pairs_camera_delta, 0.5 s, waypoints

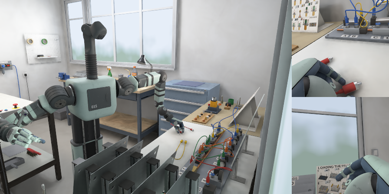R -359 149 687, 91 38 12, 22 -23 -95, 17, tips 12 19 105, 13 60 105, 5 37 62, -8 34 55. L 255 255 1490, 18 91 -37, -96 8 -28, 15, tips 13 -20 105, 12 -57 106, 5 -37 63, -8 -34 56. Base. Camera 632, -1 -97 -25

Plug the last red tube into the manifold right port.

R: position x=+0 y=+0 z=+0 grip=-1 thumb thumb_x=+0 thumb_y=+0 thumb_z=+0 index index_x=-1 index_y=+0 index_z=+0 middle middle_x=+0 middle_y=+0 middle_z=+0 ring ring_x=+0 ring_y=+0 ring_z=+0 | L: position x=+2 y=+5 z=+2 rotation rx=+0.1 ry=+0.0 rz=+0.1 grip=-11 thumb thumb_x=+0 thumb_y=-8 thumb_z=+0 index index_x=+1 index_y=+10 index_z=+0 middle middle_x=+0 middle_y=+0 middle_z=+0 ring ring_x=+0 ring_y=+0 ring_z=+0 | base forward=+0 left=+0 turn_left=+0.0
